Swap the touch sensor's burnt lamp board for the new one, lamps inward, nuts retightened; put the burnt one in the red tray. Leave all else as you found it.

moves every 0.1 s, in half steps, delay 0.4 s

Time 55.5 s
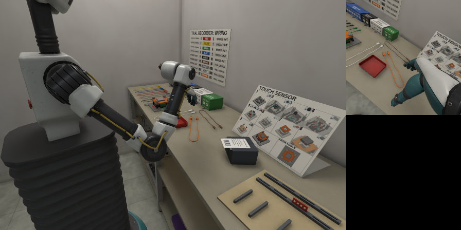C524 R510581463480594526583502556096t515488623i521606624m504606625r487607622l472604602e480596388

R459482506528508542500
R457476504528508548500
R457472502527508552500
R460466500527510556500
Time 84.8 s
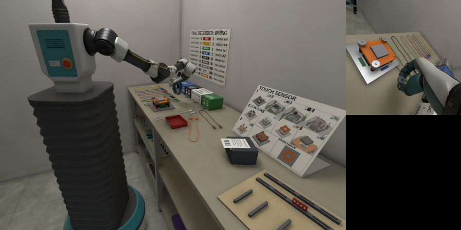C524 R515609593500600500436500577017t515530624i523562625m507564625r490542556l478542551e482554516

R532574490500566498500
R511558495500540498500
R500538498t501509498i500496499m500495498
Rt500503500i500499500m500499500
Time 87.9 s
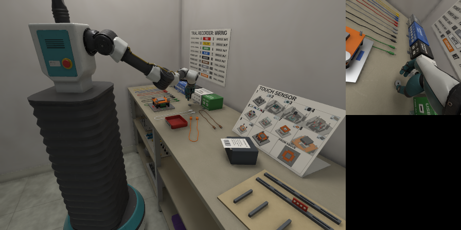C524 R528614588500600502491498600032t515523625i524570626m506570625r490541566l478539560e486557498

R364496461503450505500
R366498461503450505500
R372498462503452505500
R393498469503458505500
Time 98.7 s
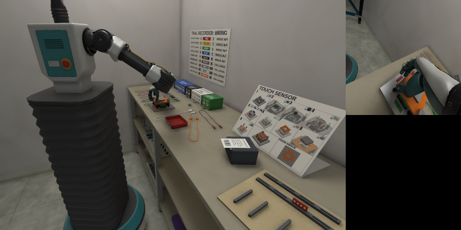C524 R466614569493600506423491564031t518524624i524570626m506570625r490541566l478539560e489556475

R496496497500538498500
hold
hold
Rt500505500i500494500m500495500
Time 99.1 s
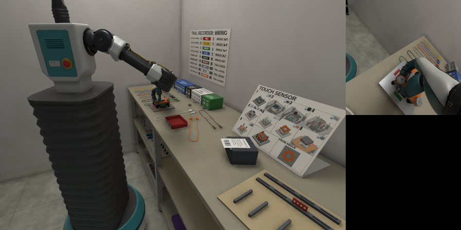C524 R470614570500600499442500581032t515523624i524570626m506570625r490541566l478539560e490554473

hold
Rt500505500i500494500m500495500
Rt500505500i500494500m500495500
Rt500504500i500494500m500495500
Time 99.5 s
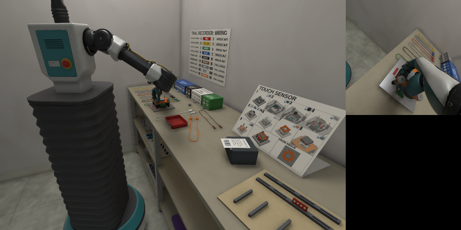C524 R470614570500600500448500585030t515524624i524569626m506569625r490541566l478539560e490553471

R498498502t500502499i499498499m500499499
Rt500507498i499496498m500497498r500500499l500500499
Rt501513496i499494498m500495497r500500497l501500497
Rt501514496i499493498m500494498
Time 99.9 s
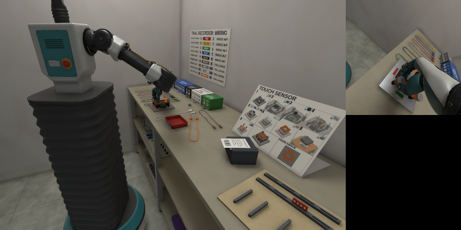C524 R470614570500600500448500585019t515529625i524563626m506564626r490541566l478539560e490554471

Rt501514496i499493498m500493498r500500497l501501497
Ri498492497r500500497l501500498
Rm500493497l500500498
Ri498493498r500500497l500500498
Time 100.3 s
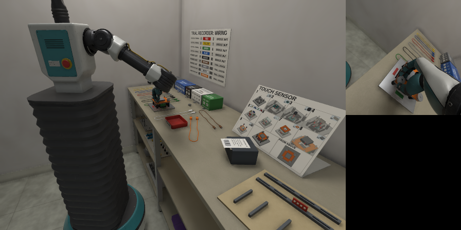C524 R470614570500600500448500585017t515530624i524562626m506564625r490540563l479539557e490554471

hold
Ri499493498r500501497l500501498
hold
hold
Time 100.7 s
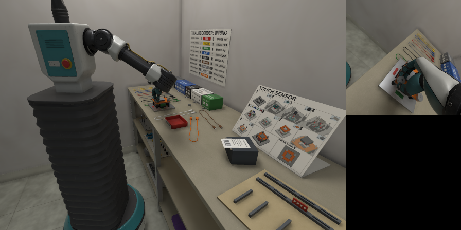C524 R470614570500600500448500585017t515530624i524562625m506563625r490540561l479540555e490554471

R500498502r500501498l500501498
hold
hold
R498498500500474500500
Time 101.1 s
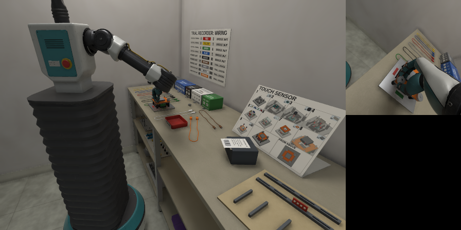C524 R470614570500600500448500585017t515530624i524562625m506563625r490541558l478541553e490554471

R500498500500446500500
R500498502500430500500
R498498502500430500500
R498496502500438500500
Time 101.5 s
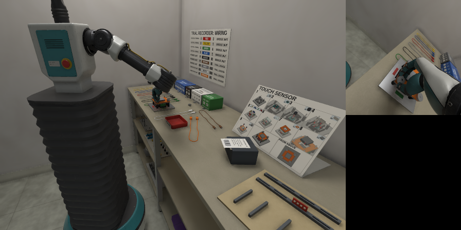C524 R470614570500600500443500582017t515530624i524562625m506563625r490542556l478542551e490554472

R498494502500448500500
R498494502500456500500
R498492502500458500500
R498490502500456500500
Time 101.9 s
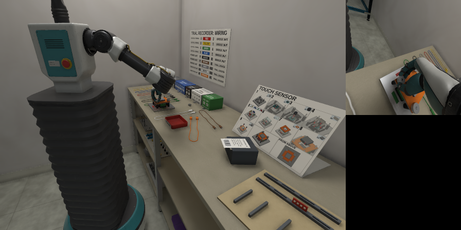C524 R470614570500600500415500553017t515531624i524562625m506563625r490542556l478542551e488557479

R498486502498456500500
R496486499498456500500
R496484499500458500500
R498482500500458500500
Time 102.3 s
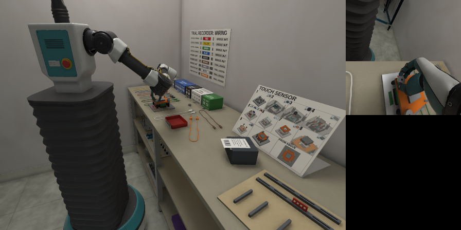C524 R470613570500600501402500521017t515531624i524562625m506563625r490542556l478542551e482564490

R498482500500460498500
R498488500500474498500
hold
hold
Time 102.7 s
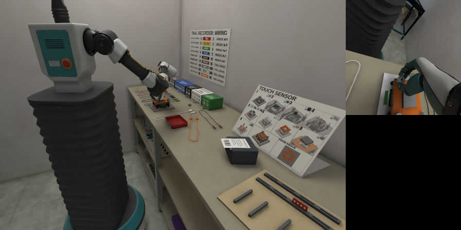C524 R470611570499600500400500491017t515531624i524562625m506563625r490542556l478542551e478567499

R498496498498500500500
hold
hold
hold
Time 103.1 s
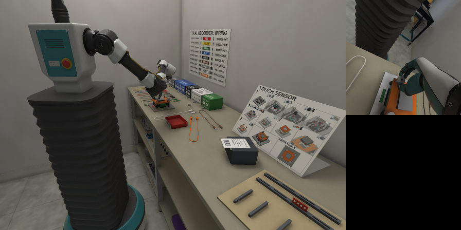C524 R470609570500600501402500480017t515531624i524562625m506563625r490542556l478542551e475568502

R498492500
R502490502500504500500
R524488515500524500500
R549490529500546500500
R577492545500570500500
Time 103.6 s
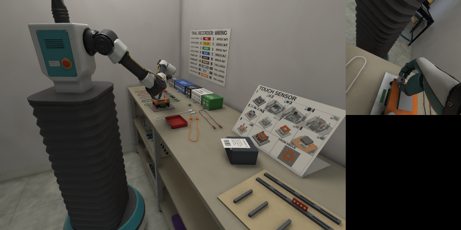C524 R470609570500600500402500480017t515531624i524562625m506563625r490542556l478542551e475568503

R591494555502584500500
R601496560502590498500
R599496560500590498500
R599496560500590498500
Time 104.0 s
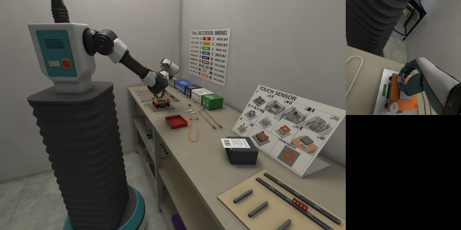C524 R477608574500600499400500500017t515531624i524562625m506563625r490542556l478542551e478565503

R599498560502590498500
R597508558502590498500
R597520558500592498500
R590542553500592498500
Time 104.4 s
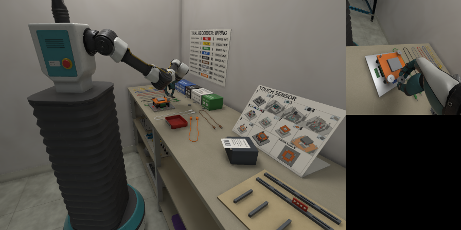C524 R497608586499600499418500558017t515531624i524562625m506563625r490542556l478542551e483559504

R574560547501590496500
R552576533501584496500
R530576520501570496500
R511560508501542496500
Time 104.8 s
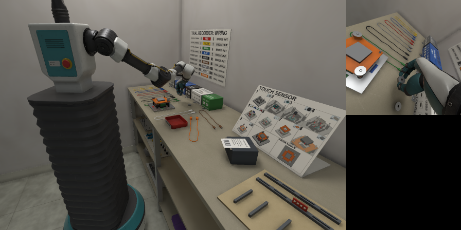C524 R517611598499600499467500595017t515531624i524562625m506563625r490542556l478542551e482558510

R500538502501518496500t501510497i499494498m500496499r500501500
R496518497t500503499i500498499m500499499
Rt500499500i500501500m500501500r500499500
Rt500497500i500504500m500503500r500499500
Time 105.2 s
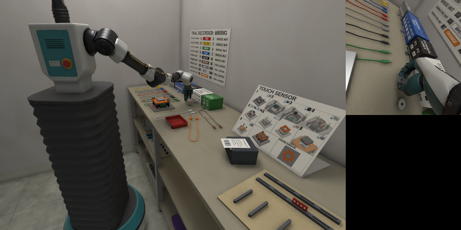C524 R527626604499600499520501598017t515531624i524562625m506563625r490542556l478542551e474561520

Rt500495500i500506500m500505500
Rt500494500i499508500m500507500r500500503l500499504
Rt500496500i499505500m500504500r500499504l500499503
Rt500499500r500499507l501498506
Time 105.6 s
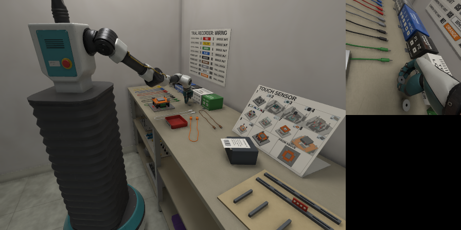C524 R527629605500600500524500597020t515529624i525564625m506565625r490542556l478542551e471561523

Rl500499503
Rr500500502l500500503
Rr500500502l500500502
Rr500500502
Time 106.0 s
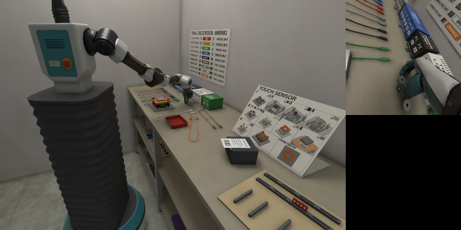C524 R527630605500600499523500597032t515523624i524571625m506570625r490540561l478540555e471561523

hold
Rr500500502l501500501
Ri500499500
hold
R495492495
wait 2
R497494495
